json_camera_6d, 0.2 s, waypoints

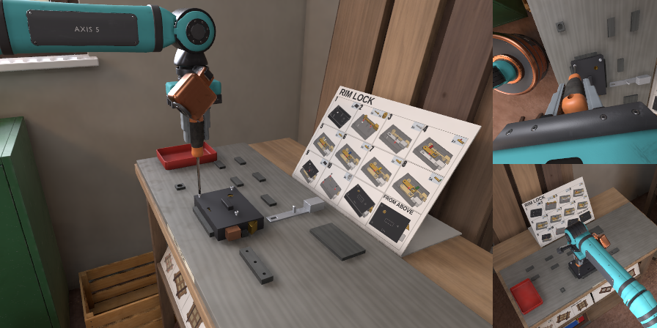R -113 -65 806, 0 92 40, 90 -17 39, 33. Camera 478, 0 -91 -41
{"arm": {"position": [-0.113, -0.065, 0.806], "rotation": [-0.428, -0.363, 0.828, 0.904, -0.169, 0.393], "gripper": 0.033}}

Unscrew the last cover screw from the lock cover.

{"arm": {"position": [-0.116, -0.063, 0.805], "rotation": [-0.908, -0.172, 0.382, 0.419, -0.374, 0.827], "gripper": 0.023}}
